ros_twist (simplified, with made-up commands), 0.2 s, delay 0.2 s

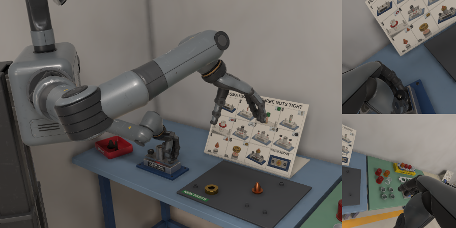R 544 -270 439, 0 0 -100, 100 0 0, 96, tips 17 -13 122, 29 106 123, 6 107 125, -18 107 121. L 441 291 66, 0 0 -100, -63 -78 0, 19, tips 17 -28 123, 25 -64 125, 6 -64 125, -13 -40 60. Camera 231 -1270 853, 13 93 -35, 98 -16 -7

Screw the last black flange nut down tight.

right_twist: {linear: {x: 0.000, y: 0.000, z: 0.000}, angular: {x: 0.00, y: 0.00, z: 0.00}}
right_gripper: {position: 0.096}
right_thumb: {thumb_x: 0.000, thumb_y: 0.000, thumb_z: 0.000}
right_index: {index_x: 0.000, index_y: 0.000, index_z: 0.000}
right_middle: {middle_x: 0.000, middle_y: 0.000, middle_z: 0.000}
right_ring: {ring_x: 0.000, ring_y: 0.000, ring_z: 0.000}
left_twist: {linear: {x: 0.000, y: 0.001, z: -0.002}, angular: {x: 0.01, y: 0.01, z: -1.38}}
left_gripper: {position: 0.004}
left_thumb: {thumb_x: -0.006, thumb_y: 0.009, thumb_z: 0.009}
left_index: {index_x: 0.000, index_y: 0.000, index_z: 0.000}
left_middle: {middle_x: 0.000, middle_y: 0.000, middle_z: 0.000}
left_ring: {ring_x: 0.000, ring_y: -0.004, ring_z: -0.006}
